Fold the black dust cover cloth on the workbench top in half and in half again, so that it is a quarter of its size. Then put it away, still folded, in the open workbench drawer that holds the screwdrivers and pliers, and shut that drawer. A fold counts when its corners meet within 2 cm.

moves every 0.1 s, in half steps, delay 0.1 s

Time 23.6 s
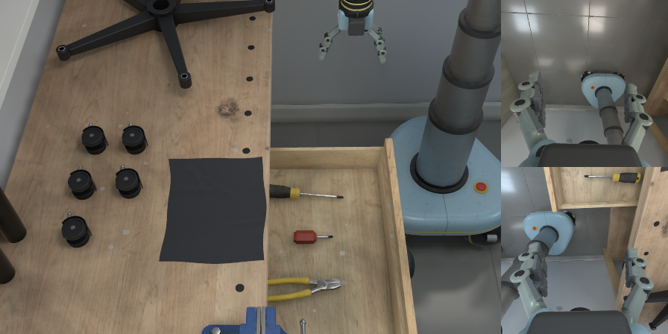C553 R544749507501600500400501505104e502647559 L694757424500600500400500504104e697725499

hold
R498498498
R489496485496504501500
R472490468489510504500
R451482447483516505500 L500498502
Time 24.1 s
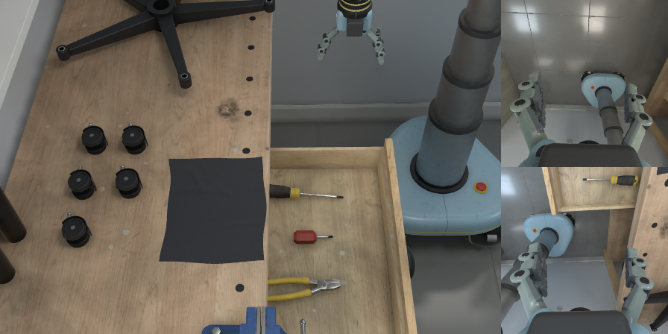C553 R541748503499600496400500508104e501649561 L694757424500600500400500504104e697725499

R430474433478524506500
R407466422474532509500
R388462419472538509500
R370460423472546509500
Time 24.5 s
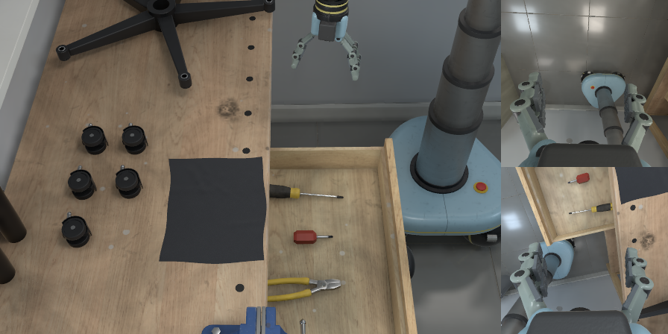C553 R518740485491597478406499535104e496661569 L694757424500600500400500504104e697725499

R358464435472554507500
R353474450475560503500e487612524
R356492467478564498500e496626507 Le500502498
R367512482485566495500e506624491
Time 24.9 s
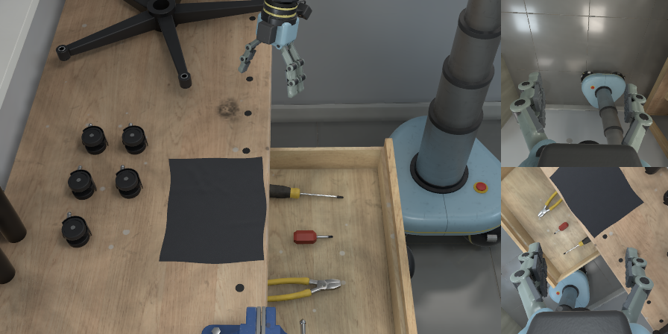C553 R487736476479593469431508572104e494684573 L694757424500600500400500504104e697726499

R387534494492566490500
R416558502499562485500
R447574502504556480500
R478580500508550479500
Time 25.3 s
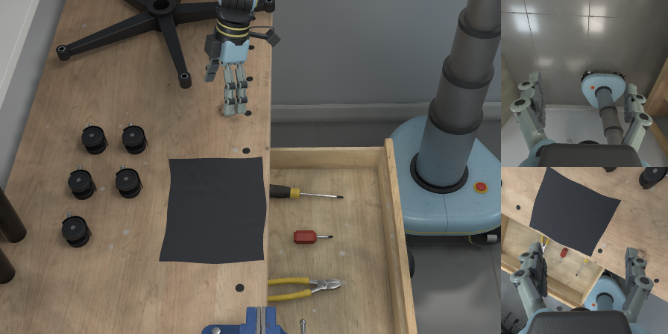C553 R470749476481596479470515594104e499707565 L694757424500600500400500504104e697726499

R505580495513544478500
R526576491516536479500
R539566487516528481500
R545552489516520483500
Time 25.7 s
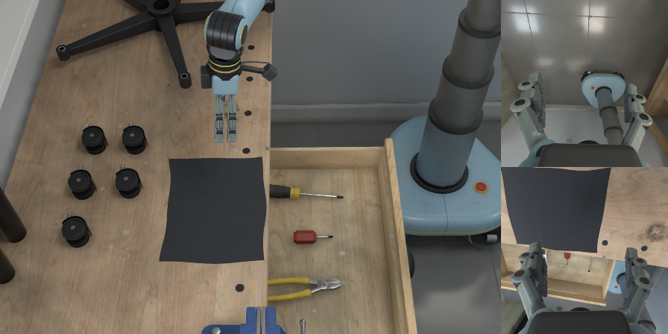C553 R475763474492599492494508600104e509721551 L694757424500600500400500504104e697726499

R541538490513514486500
R533526490510510492500
R522514494507506495500
hold
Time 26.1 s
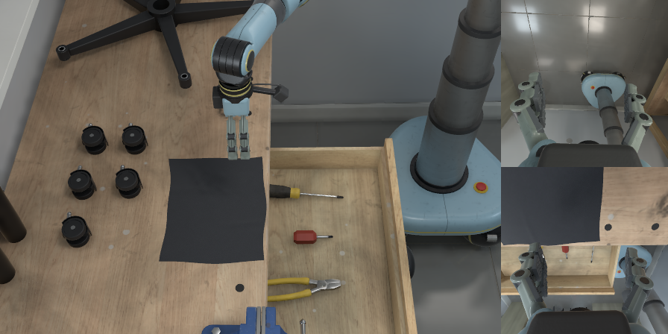C553 R482770471500600500503500600104e515725543 L694757424500600500400500504104e697726499

hold
hold
hold
R502500500
R502508500e500510502 L500508500e500510500
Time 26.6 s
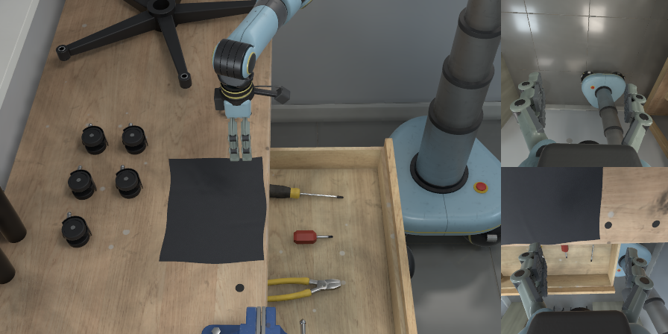C553 R482770471500600500503500600104e515725543 L694757424500600500400500504104e697725499

R500524502e500526502 L500524500e500526500
R500540502e498538502 L500540502e500542500
R500546500e500544502 L500546500e500546500
R500540500e498542500 L500542500e500544498
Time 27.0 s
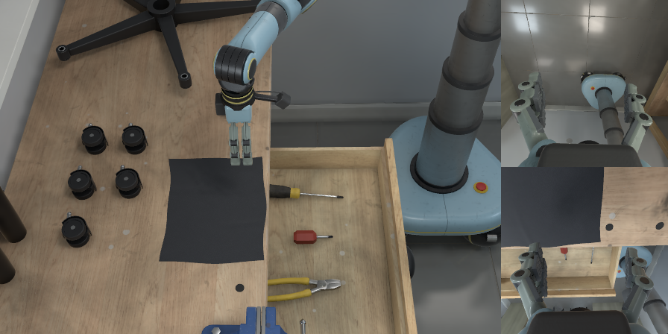C553 R482776472500600500503500600104e515732543 L694764424500600500400500504104e697733499

R500528500e498534500 L502528502e500536498
L502510502
hold
L500498500
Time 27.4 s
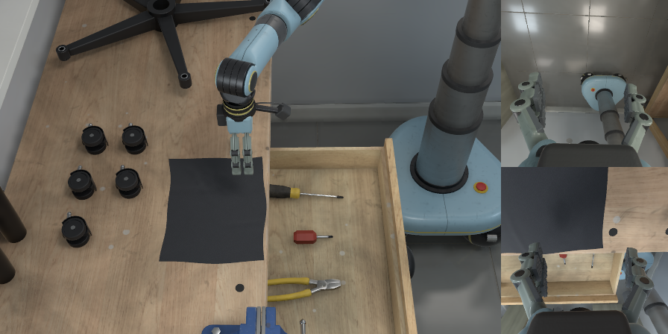C553 R482781471500600500503500600104e515736543 L694769424500600500400500504104e697738499

hold
hold
R483512503500500500476
R467524504500500500460
